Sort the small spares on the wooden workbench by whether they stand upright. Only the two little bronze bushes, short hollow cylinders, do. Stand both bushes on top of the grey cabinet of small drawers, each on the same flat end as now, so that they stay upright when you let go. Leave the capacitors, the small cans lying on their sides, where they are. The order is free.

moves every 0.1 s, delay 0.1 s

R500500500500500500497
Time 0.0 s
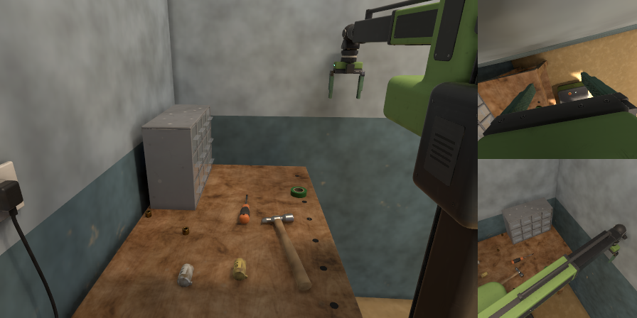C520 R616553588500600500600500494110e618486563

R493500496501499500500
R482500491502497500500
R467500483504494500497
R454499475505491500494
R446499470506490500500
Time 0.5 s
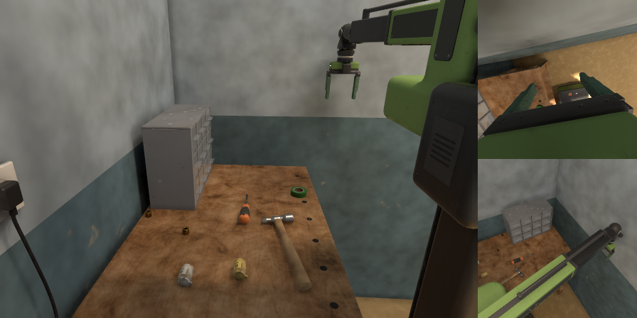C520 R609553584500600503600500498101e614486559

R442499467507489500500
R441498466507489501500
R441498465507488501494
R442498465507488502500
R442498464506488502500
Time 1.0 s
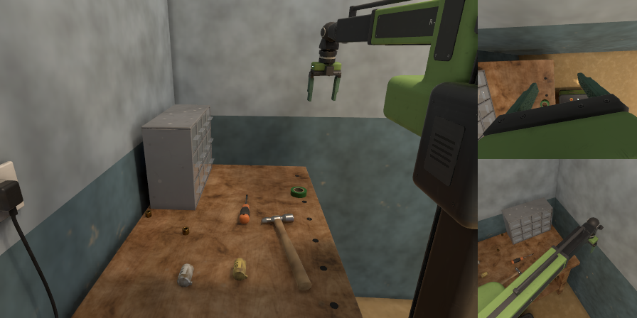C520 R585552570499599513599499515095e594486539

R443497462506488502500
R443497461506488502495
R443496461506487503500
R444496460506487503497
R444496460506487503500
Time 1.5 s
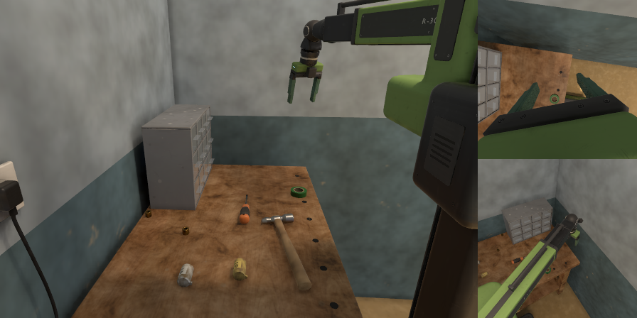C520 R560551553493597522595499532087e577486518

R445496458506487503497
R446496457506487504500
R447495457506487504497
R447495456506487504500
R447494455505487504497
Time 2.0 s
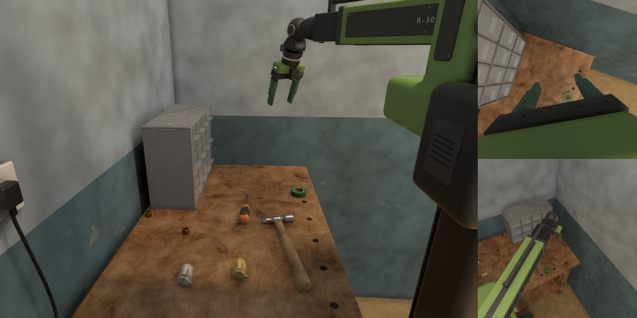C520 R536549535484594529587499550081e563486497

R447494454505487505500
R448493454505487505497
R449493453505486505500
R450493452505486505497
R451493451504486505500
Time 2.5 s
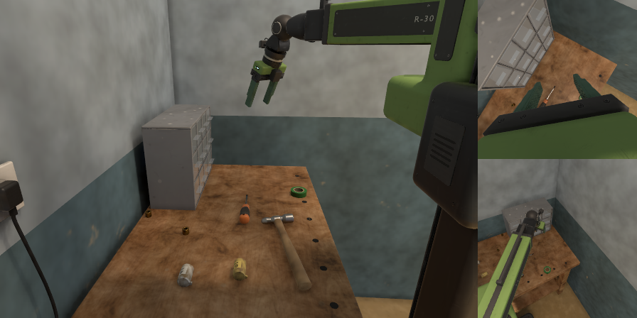C520 R514546515473590533575499566072e551486478

R451493451504487506500
R452492450504487506500
R452492449504487506495
R453491448504486506500
R453491448504486507497
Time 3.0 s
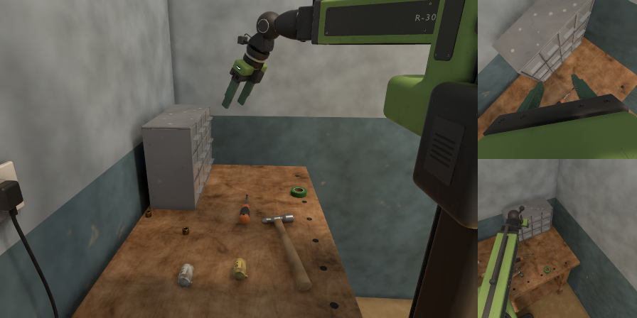C520 R493543494460586532561499579067e541486460

R455491447503487507500
R455490446503487507497
R456489445503487507500
R457489445503487507497
R458489445502487507500
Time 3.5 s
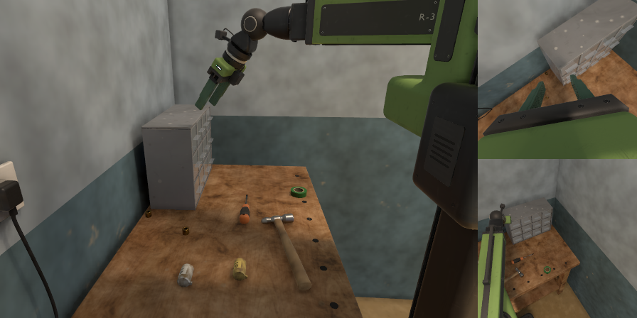C520 R473539470446580528545499589058e533486443

R460489446502488507497
R465490452501489506500
R472492461501491505500
R482494475
R491496487500497502500
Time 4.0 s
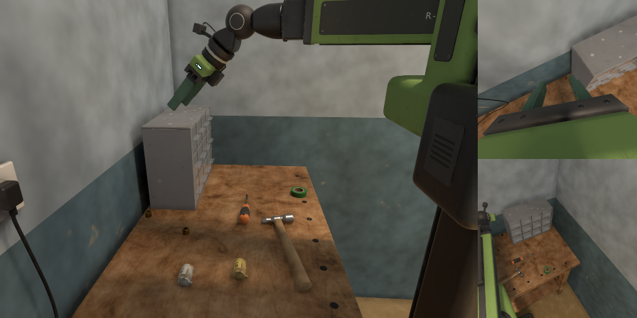C520 R457535449435574520530500596055e525486428

R497498496
hold
hold
hold
R500502501
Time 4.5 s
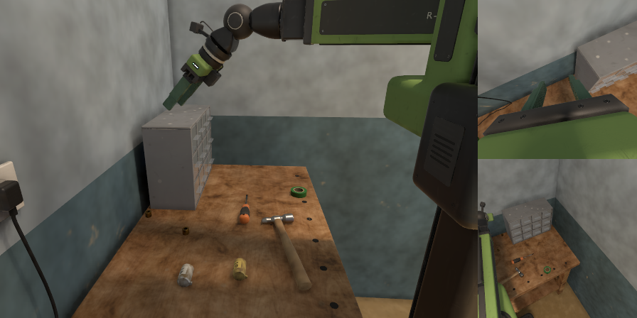C520 R457535447434573520529500596055e524486427

R500505501e499505500
R500510500e499510500
R500515500e500515500
R500520500e500520500
R500525500e499524500
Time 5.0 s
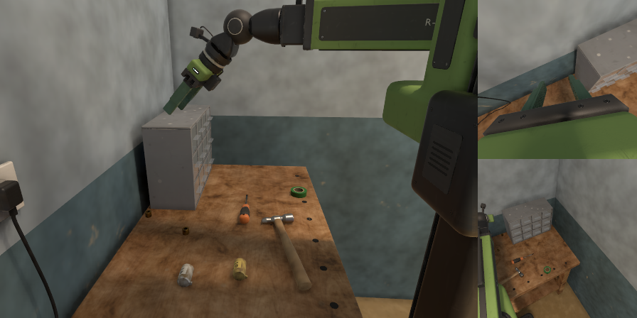C520 R457539448435573520529500596055e524489427

R500529500e499527500
R500532500e497528501
R500534500e496528501
R500534500e497528501
R500533501e498528501
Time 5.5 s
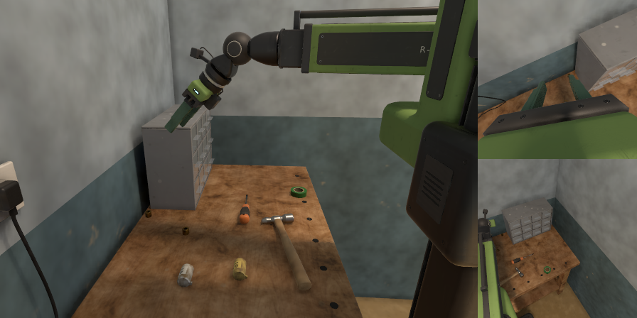C520 R456551447435574519529500596055e524500428

R500531500e499528500
R500532500e499528501
R500532500e499528500
R500532500e499528501
R501531501e500528500
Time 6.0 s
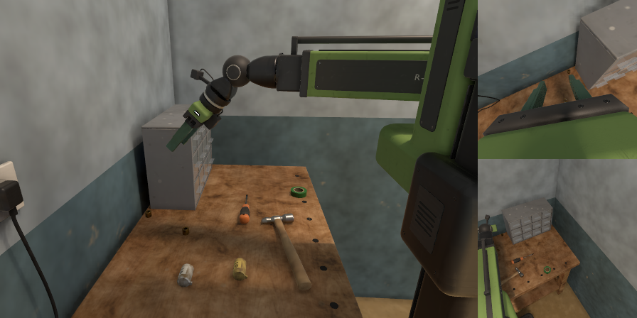C520 R456564447436574519529500596055e523513428

R501531500e500528500
R500532500e499528500
R500532500e498528500
R500532500e498528501
R500531501e500528500
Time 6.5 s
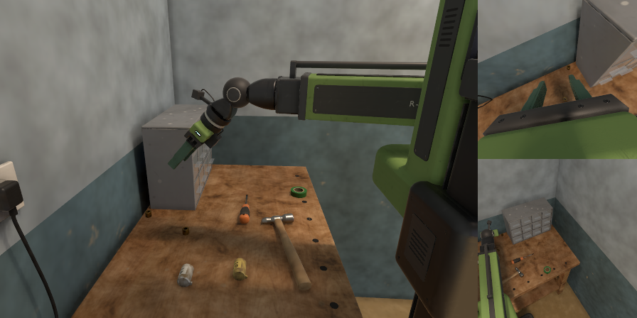C520 R456576447436574519529500596055e523525428

R500530501e500528500
R500531500e500528500
R500531500e500528500
R500532500e499528500
R500532500e499528500
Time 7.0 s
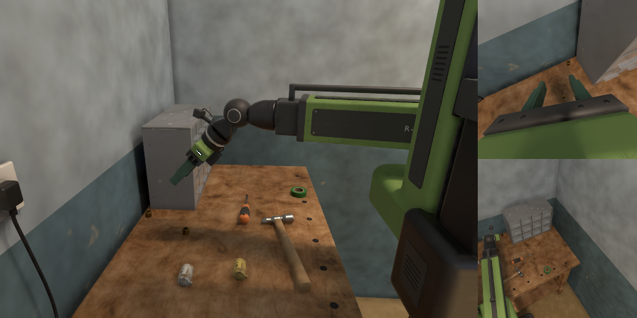C520 R456589448436574519529500596055e524538428

R500532500e499528500
R500532500e499528500
R500532500e499528500
R500531500e500528500
R500530500e500528500
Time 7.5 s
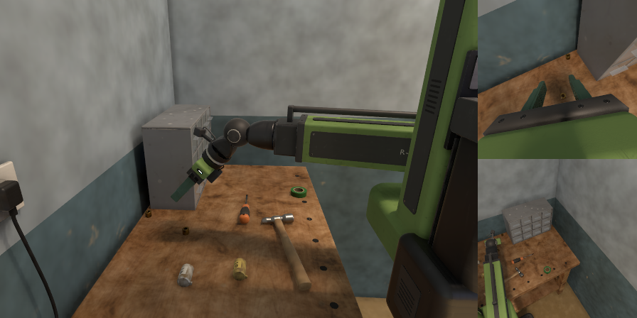C520 R456601448436574519529500596055e523550428

R500531500e500528500
R500531500e500528500
R500530501e500528500
R501527501e502528500
R501522501e503525499
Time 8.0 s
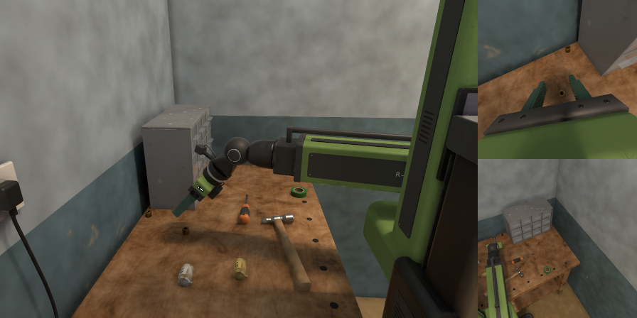C520 R456614448436574519529500596055e523563428

R500517500e502519499
R500511500e500512500
hold
hold
R500500500
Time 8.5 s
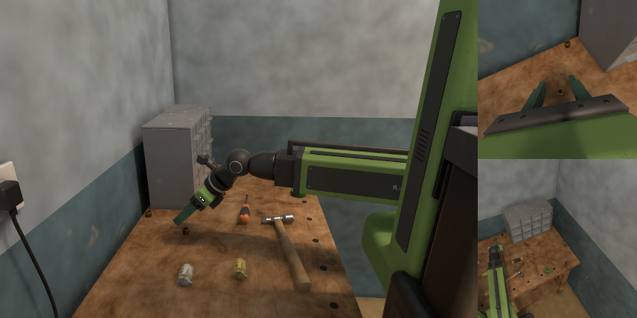C520 R457620448434573520529500596055e524571427

hold
hold
R500507500499500495500
R501515500497500491500
R502522500496500485500
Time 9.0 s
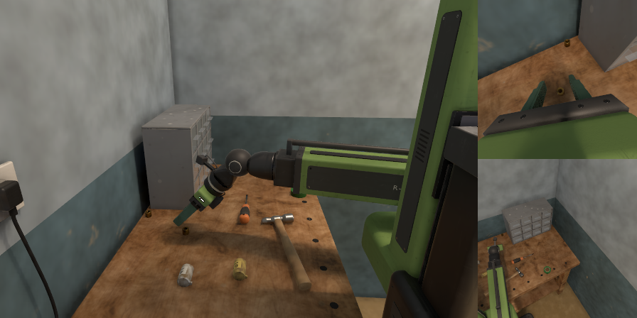C520 R457621448436575519529500596055e524571427

R502525500495500482500
R503523499495500483500
R502518499496500485490
R502513500497500489500
R501509500497500492500
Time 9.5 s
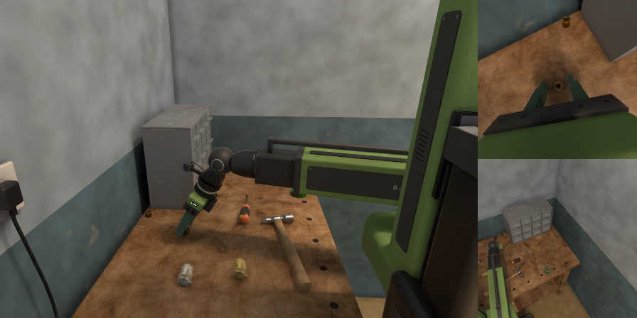C520 R457630447455588514529500596045e513571431

R501505500498500495500
hold
hold
R500500500500500500460
R500500500500500500460
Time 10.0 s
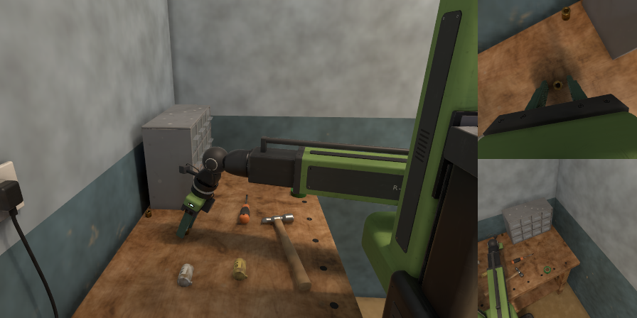C520 R458632447460591512529500596045e509571432

R500500500500500500460
R500500500500500500469
hold
hold
hold
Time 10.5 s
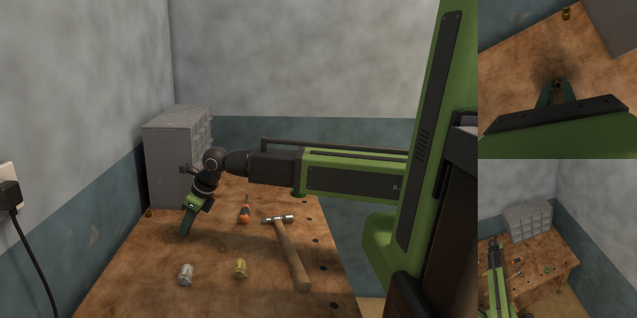C520 R458632447460591512529500596020e508571432

hold
R500499501
R500496501e500496500
R500492500e500492500
R500486500e500486500
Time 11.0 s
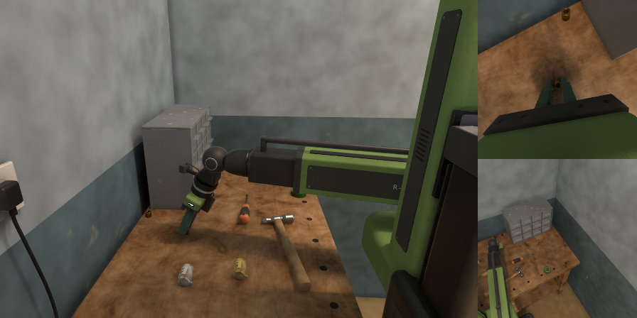C520 R458631447460591512529500596020e508570432

R500481500e500481500
R500476500e500477500
R500471500e502474500
R500467500e504472499
R500466500e504472499
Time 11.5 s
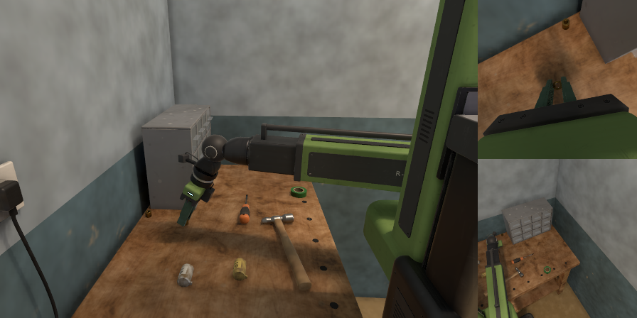C520 R458622447460591512529500596020e509562432

R500466500e503472499
R500467500e502472499
R500468500e501472500
R500467500e501472500
R500467500e501472500
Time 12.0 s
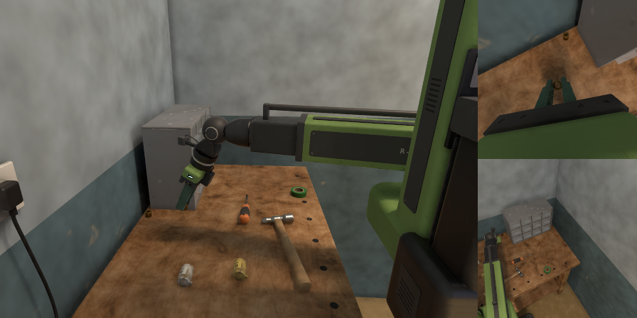C520 R458609447459590512529500596020e509550432

R500467500e502472500
R500467500e501472500
R500467500e501472500
R500467501e501472500
R501467501e501472500
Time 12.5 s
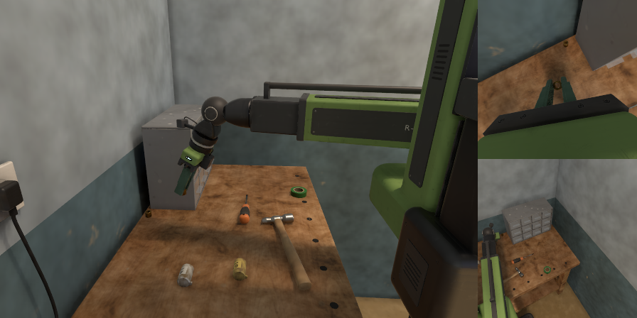C520 R458596447458590513529500596020e509537432

R501467501e501472500
R500467500e501472500
R500467500e500472500
R500468500e500472500
R500467500e501472500
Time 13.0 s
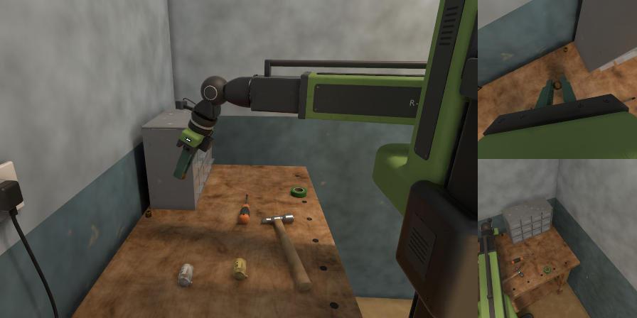C520 R458584447458590513529500596020e510525432

R500467500e501472500
R500467500e501472500
R500468500e500472500
R500467500e501472500
R500467500e501472500
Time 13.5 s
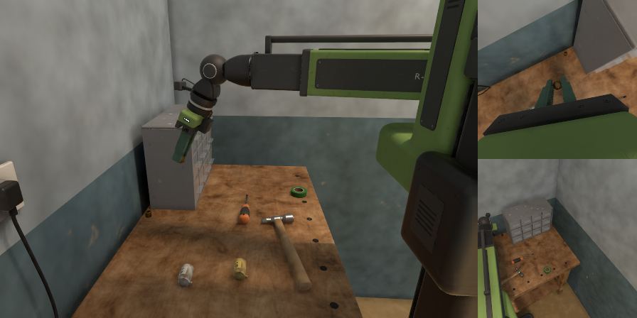C520 R458571447459590512529500596020e510512432

R500468500e500472500
R500470500e498472501
R500474500e496472501
R500479500e496478501
R500486500e498485501
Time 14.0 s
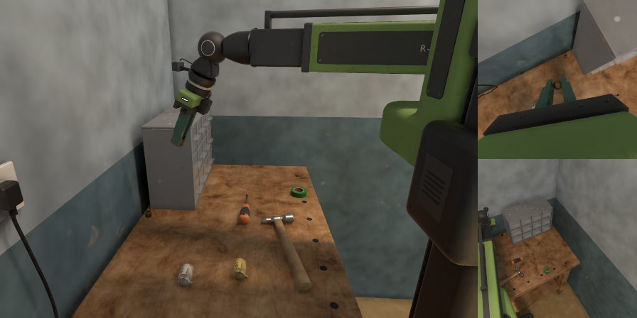C520 R458560447460591512529500596020e509500432

R500493501e499493501
hold
hold
hold
R499495500501500504500
